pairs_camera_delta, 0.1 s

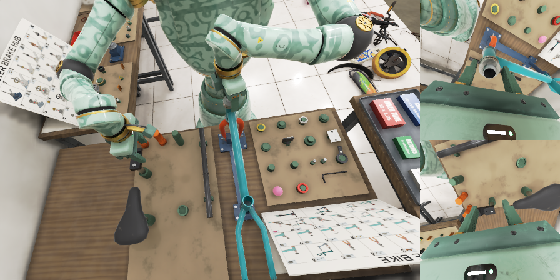R -209 30 588, 13 42 90, 10 89 -44, 54. L 62 -123 592, 12 43 89, 32 84 -45, 54. Base. Camera 787, -13 -43 -90

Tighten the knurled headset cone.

R: position x=+0 y=+0 z=+0 | L: position x=+0 y=-1 z=+0 rotation rx=-3.5 ry=-12.0 rz=-25.3
